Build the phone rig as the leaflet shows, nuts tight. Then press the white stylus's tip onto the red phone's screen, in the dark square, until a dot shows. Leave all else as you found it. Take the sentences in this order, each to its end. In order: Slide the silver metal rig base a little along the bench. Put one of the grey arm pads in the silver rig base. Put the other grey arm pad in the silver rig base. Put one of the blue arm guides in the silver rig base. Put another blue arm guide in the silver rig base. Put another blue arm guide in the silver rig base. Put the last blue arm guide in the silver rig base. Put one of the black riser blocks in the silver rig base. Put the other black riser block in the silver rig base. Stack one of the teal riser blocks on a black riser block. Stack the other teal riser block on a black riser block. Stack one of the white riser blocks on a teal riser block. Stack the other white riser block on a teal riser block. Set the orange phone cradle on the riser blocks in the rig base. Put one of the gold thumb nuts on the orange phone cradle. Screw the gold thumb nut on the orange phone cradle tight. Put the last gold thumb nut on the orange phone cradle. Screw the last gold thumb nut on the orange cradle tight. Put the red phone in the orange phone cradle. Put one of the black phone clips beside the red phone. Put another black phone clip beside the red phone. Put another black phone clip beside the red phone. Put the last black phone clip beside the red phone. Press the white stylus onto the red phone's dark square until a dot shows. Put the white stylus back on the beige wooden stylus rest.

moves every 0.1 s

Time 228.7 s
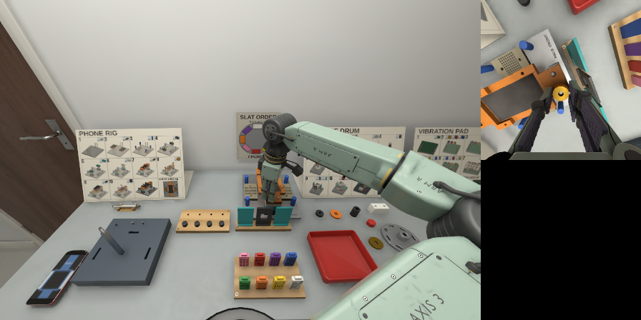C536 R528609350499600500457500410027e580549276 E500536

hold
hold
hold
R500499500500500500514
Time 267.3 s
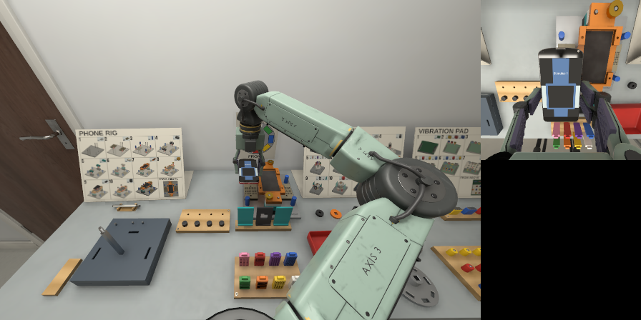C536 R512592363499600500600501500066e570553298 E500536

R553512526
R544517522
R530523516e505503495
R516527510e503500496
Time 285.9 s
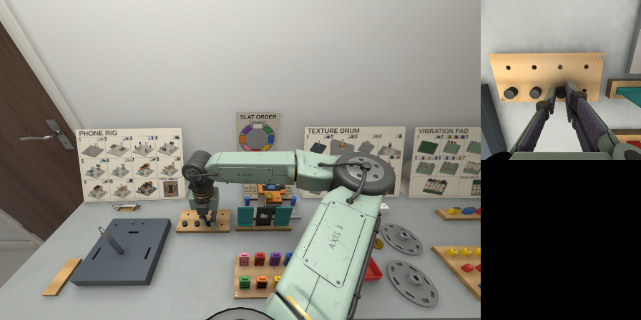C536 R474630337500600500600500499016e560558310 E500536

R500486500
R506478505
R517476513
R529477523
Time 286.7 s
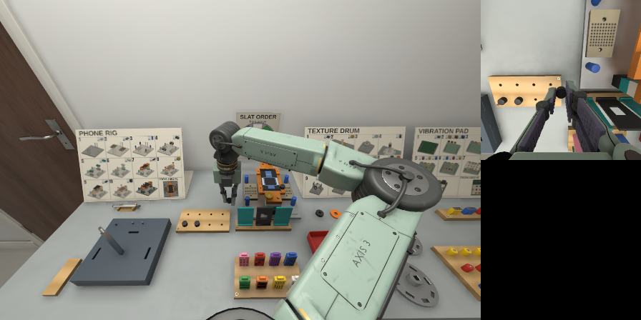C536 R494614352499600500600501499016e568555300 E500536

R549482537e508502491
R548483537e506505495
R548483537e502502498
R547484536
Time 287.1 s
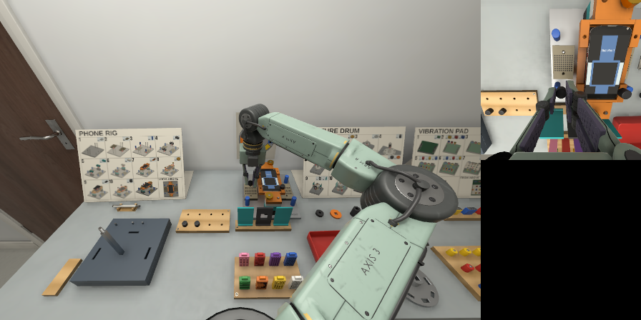C536 R514607367499600500600501499016e571556297 E500536

R549483537
R548484536
R545486534
R539490530
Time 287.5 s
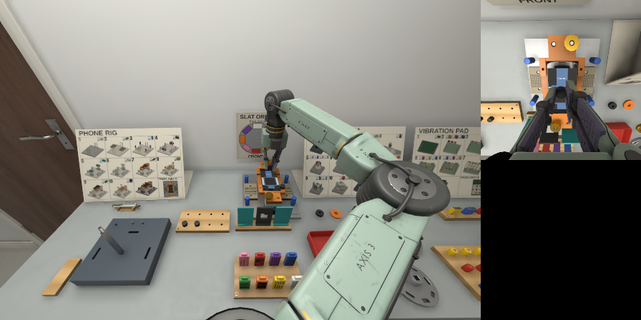C536 R531600379499600499600501499016e569555300 E500536

R530497524
R519505516
R508511507
R501512502
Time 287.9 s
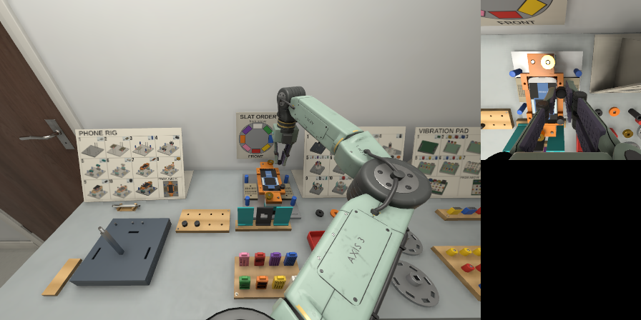C536 R543601388500600500600500499016e567556302 E500536

hold
hold
hold
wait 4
R499507499
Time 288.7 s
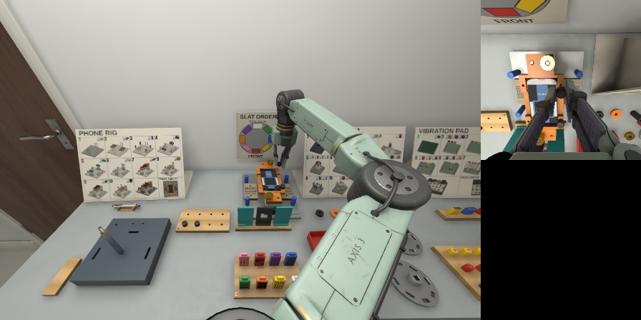C536 R543602388500600500600500499016e567557302 E500536

R499514499
R500516499
R500512499
R499510499
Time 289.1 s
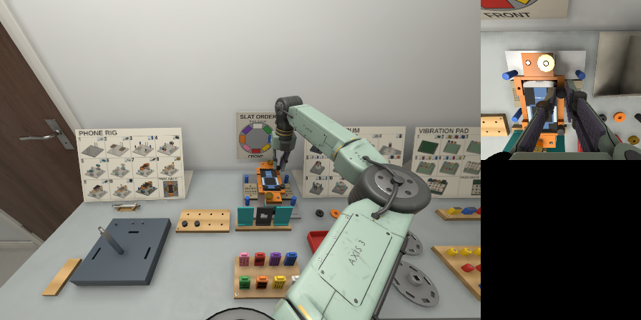C536 R542608388500600500600500499016e568559302 E500536

R500509500
R500510500
R500511500
R500510500
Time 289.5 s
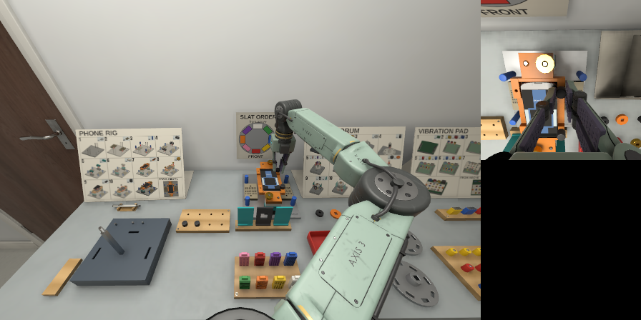C536 R542610388500600501600500499016e569561302 E500536

hold
R500505500
R500503500
R500501500
R500500500
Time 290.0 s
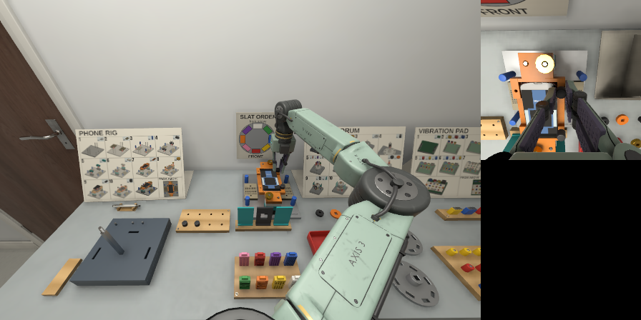C536 R542610388500600500600500499016e569561302 E500536

hold
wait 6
R500499500500500500515
R500499500500500500510
hold
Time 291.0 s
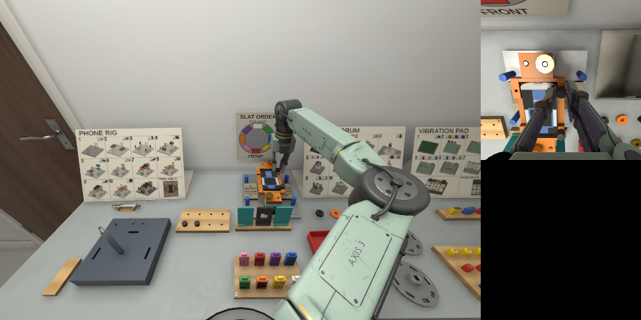C536 R542610388500600500600500499020e569560302 E500536

hold
hold
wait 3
R498491499
R495482496500500500504
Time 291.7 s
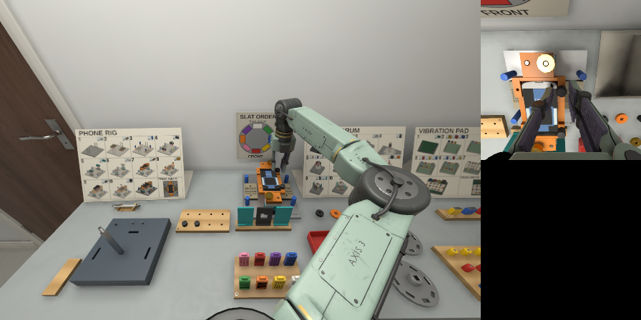C536 R542609388500600500600500499026e569560302 E500536

R482482488
R468490478
R455499471
R448502467
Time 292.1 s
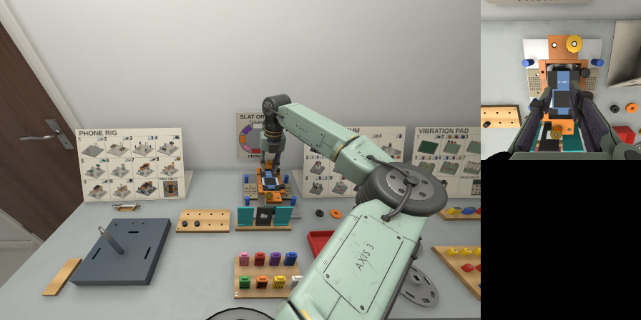C536 R528604378500600501600500499030e570556299 E500536

R445506465
R446507466
R445508465499500501503
R446507465499500501503
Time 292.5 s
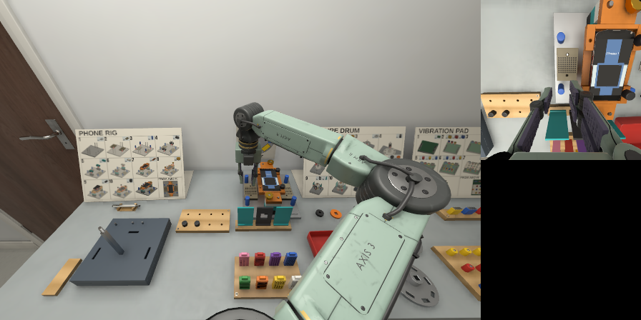C536 R506607364500600500600500499032e569554299 E500536

R446508464499500501497
R447507465e487498514
R446507465
R446507465
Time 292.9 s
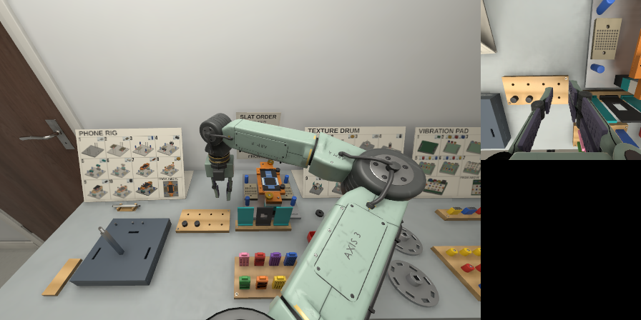C536 R484610350500600500600500499028e563552304 E500536

R449507466
R452508467
R461511474
R472514481
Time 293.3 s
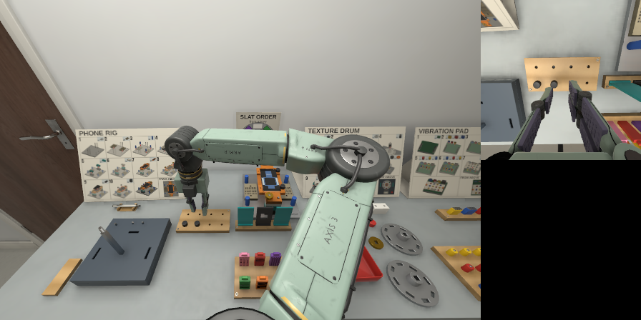C536 R466614338500600500600500499028e554549312 E500536

R485515491
R493515497
R499510500
R500504500
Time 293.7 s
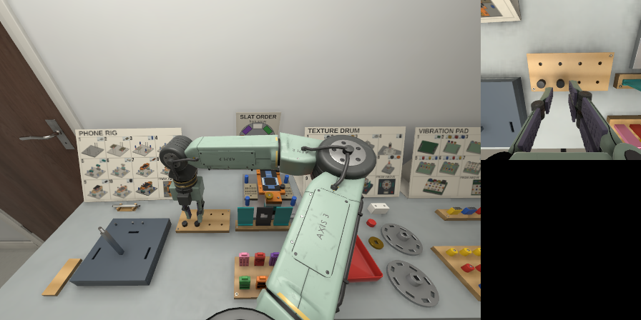C536 R463619336500600500600500499028e551551315 E500536

hold
hold
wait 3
R500508500
R500516501
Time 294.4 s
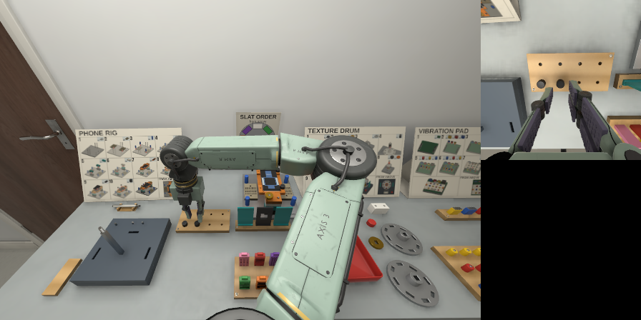C536 R463620336500600500600500499028e551551315 E500536

R499521501
R499521501
R500518500
R500514500
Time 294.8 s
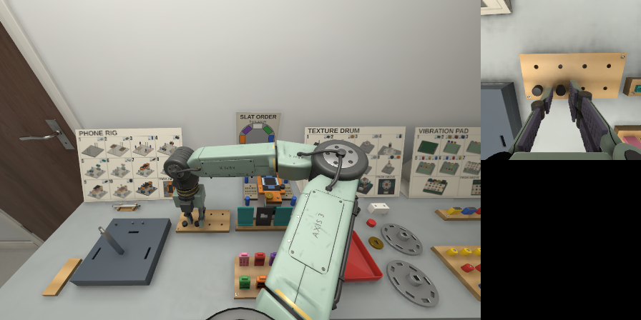C536 R463628337500600499600500499028e551555316 E500536

R500507500
hold
R500500500
hold
R500500500500500500482
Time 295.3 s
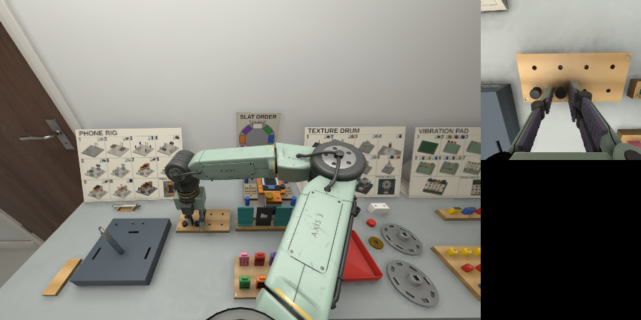C536 R463630337500600500600500499028e551556317 E500536

hold
hold
hold
hold
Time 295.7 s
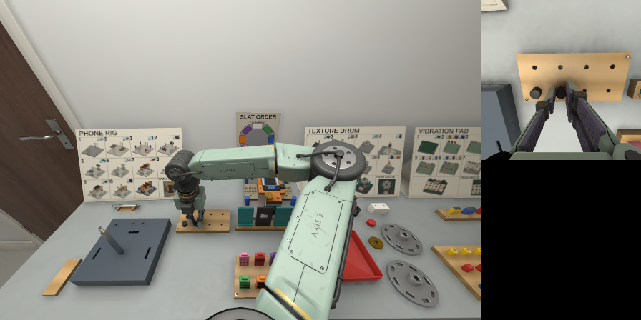C536 R463630337500600500600500499017e551556317 E500536

hold
hold
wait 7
R500499500
R500491500
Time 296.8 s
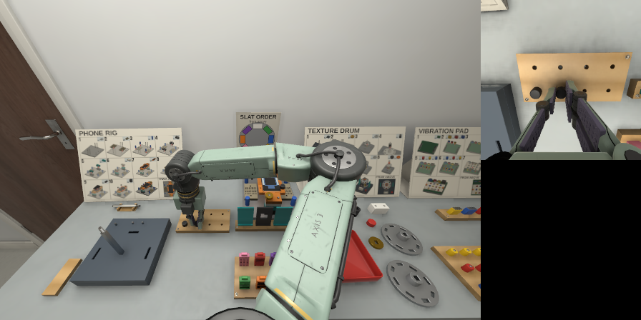C536 R463630337500600500600500499016e551556317 E500536

R502483501
R513476506e511494490
R525475511e519496484
R536475516
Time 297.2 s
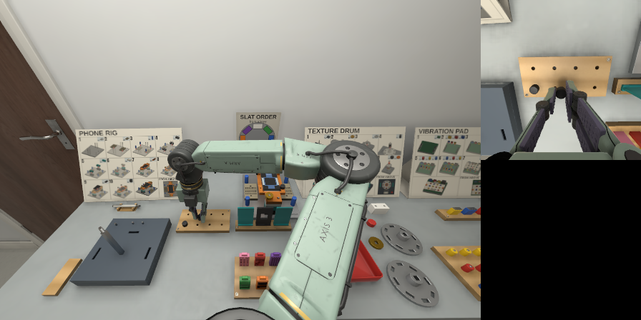C536 R468621339500600500600500499016e555553313 E500536

R542477519
R546478521
R547479521
R545480521
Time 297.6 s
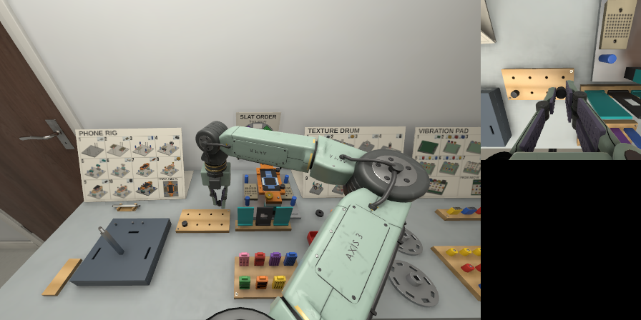C536 R486612347499600500600501499016e565552302 E500536

R546480522
R546479522
R546480522
R545481521
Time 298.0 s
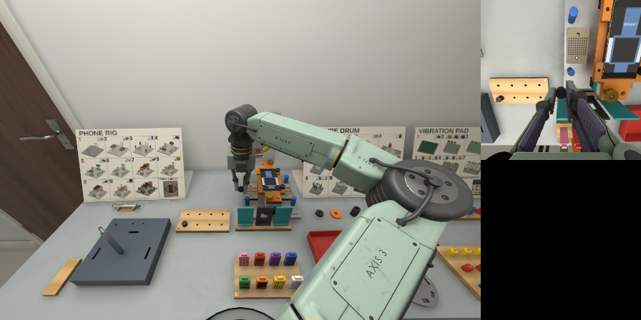C536 R505604356499600499600501499016e571552295 E500536

R545482520
R538489517
R528498513
R515508507
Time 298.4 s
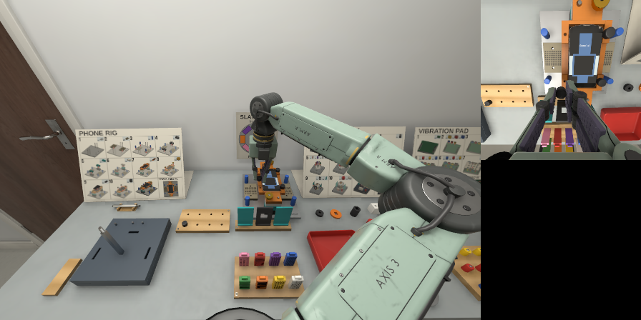C536 R520599363499600499600501499016e574552291 E500536

R505512502
R500510500
hold
hold
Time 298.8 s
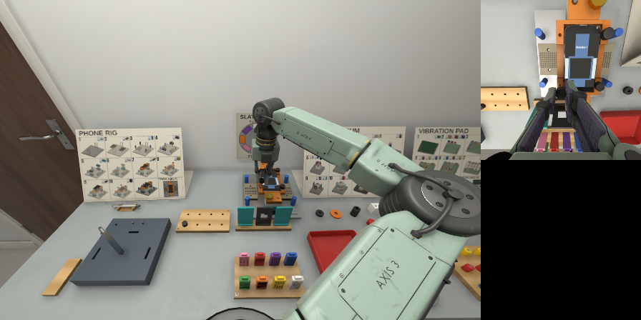C536 R522602363500600500600500499016e575553291 E500536

hold
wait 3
R499507500
R498514500
R498516500
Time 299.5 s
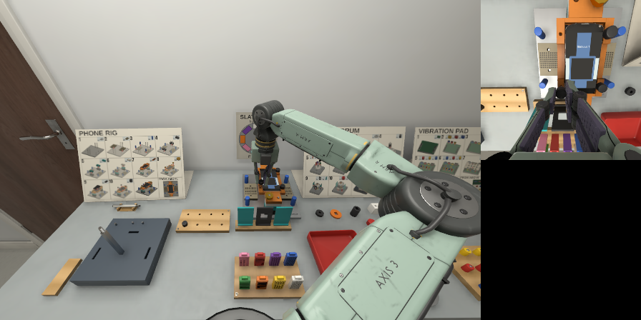C536 R522604363500600500600500499016e575555291 E500536

R499512500
R500510499
R500510499e503508500
R499511500
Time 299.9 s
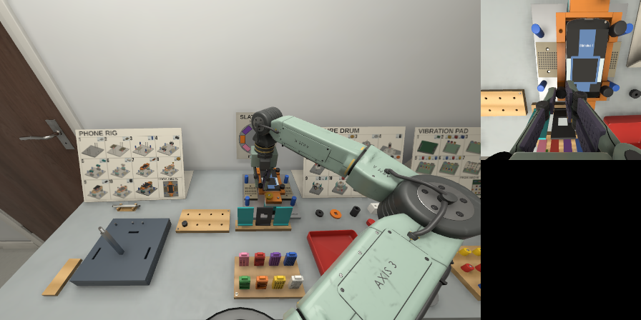C536 R521609363500600500600500499016e575557291 E500536

R499511500
R499509499
R499507499
R499506500
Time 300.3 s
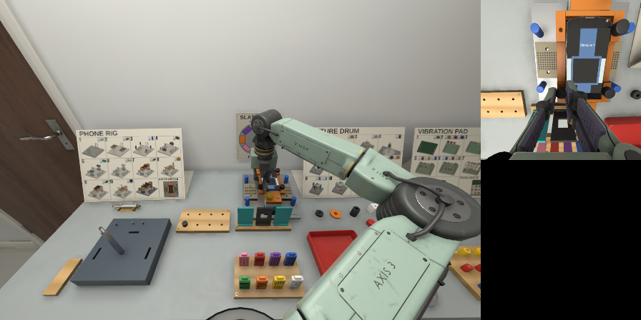C536 R521610363500600501600500498016e576558292 E500536

R499504500
R499502500
R499500500
hold
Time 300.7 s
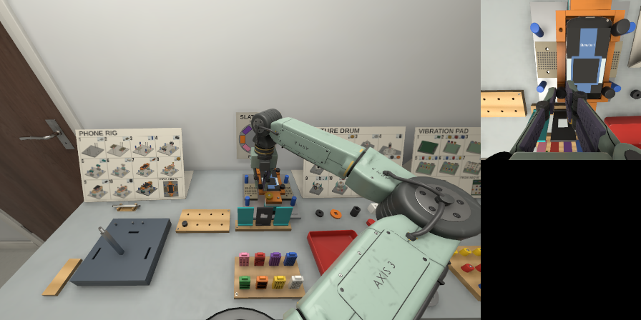C536 R521610363500600500600500498016e576558291 E500536

hold
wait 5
R499500500500500500514
R499500500500500500510
hold
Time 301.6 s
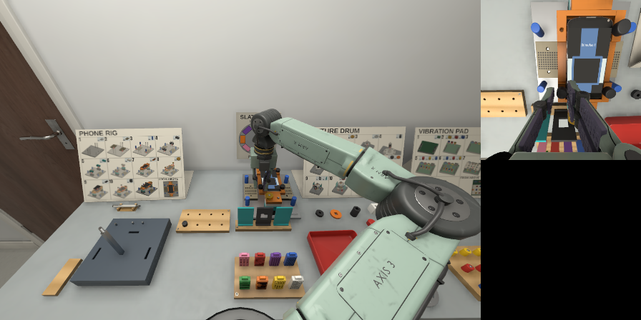C536 R521610363500600500600500498026e576558292 E500536

hold
hold
hold
R499491499
R495483498
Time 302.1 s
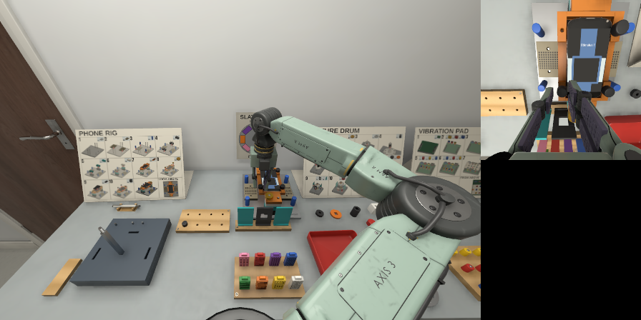C536 R521608363500600500600500498026e575557291 E500536

R481484492500500500504
R464491486
R452500481
R448504480500500500497
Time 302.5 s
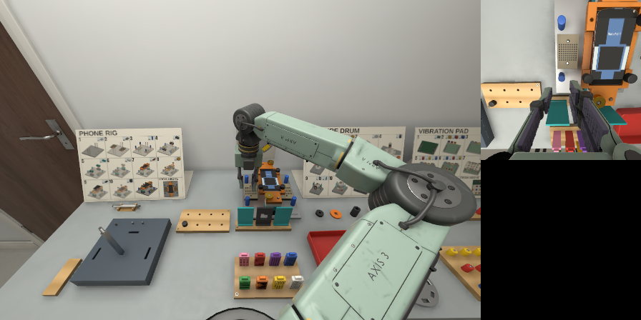C536 R506605357500600500600500499031e572553295 E500536

R448507480
R448508481
R448508480
R448506479
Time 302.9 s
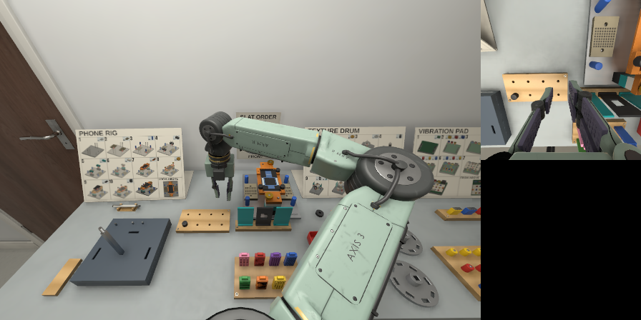C536 R484608349501600500600499498028e564550303 E500536

R448506479e473500526
R449507480e472514531
R448509480e468515532
R450510481e465507527
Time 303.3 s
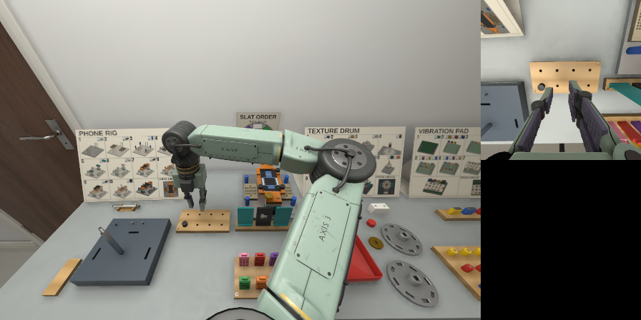C536 R463612340500600500600500499028e552553315 E500536

R459511484e470502520
R470513488e477502514
R483515494e488505509
R495515498
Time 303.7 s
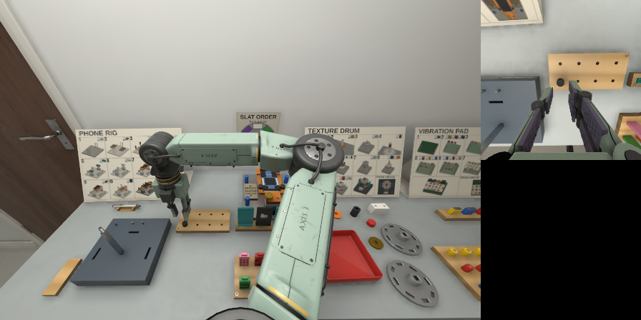C536 R452617336500600500600500498028e541554322 E500536

R500510500
R501504500
R500500500
hold
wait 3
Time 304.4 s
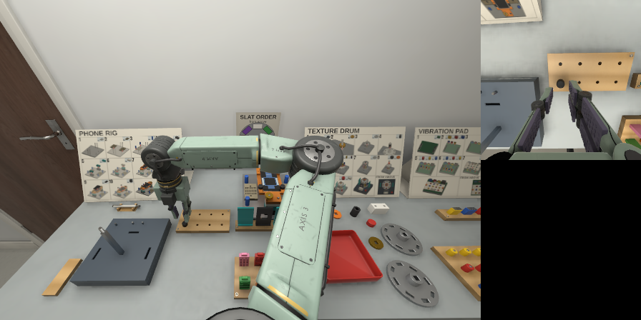C536 R452619336500600500600500498028e542555322 E500536

R500508500
R499517500
R499522500
R499522500
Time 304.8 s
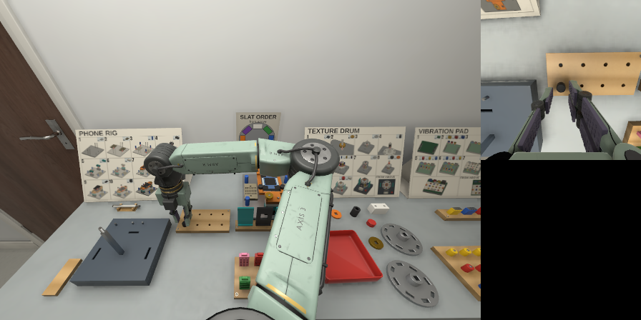C536 R452625336500600500600500499028e541557323 E500536

R500518500
R500513500
R500507500
R500503500
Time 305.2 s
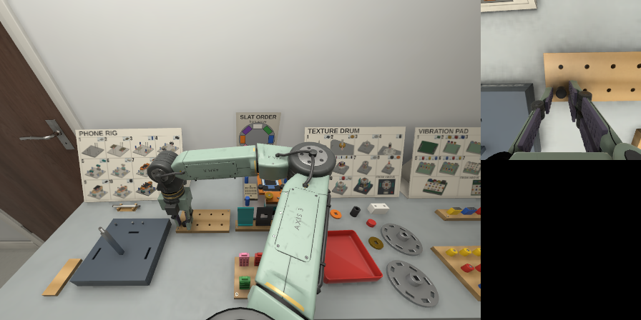C536 R452630336500600500600500499028e541560324 E500536

hold
hold
R500500500500500500482
hold
hold
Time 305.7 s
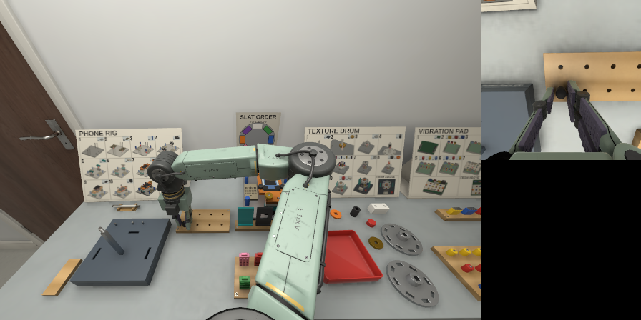C536 R452630336500600500600500498020e541560324 E500536

hold
hold
hold
hold
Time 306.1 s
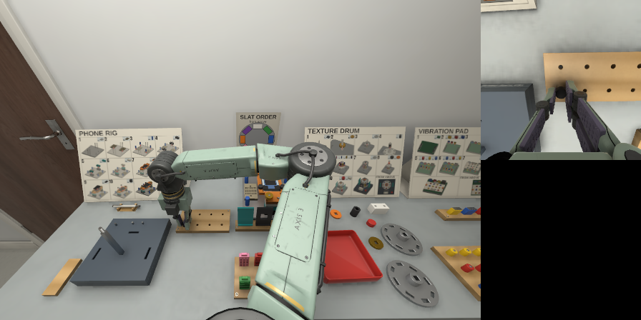C536 R452630336500600500600500498016e541560324 E500536

hold
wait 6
R500495500
R500486500
R507478506
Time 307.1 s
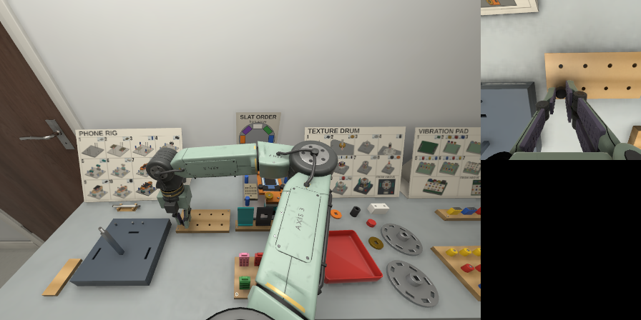C536 R452627336500600500600500499016e541559323 E500536

R518476514
R531477524
R540479530
R546480534
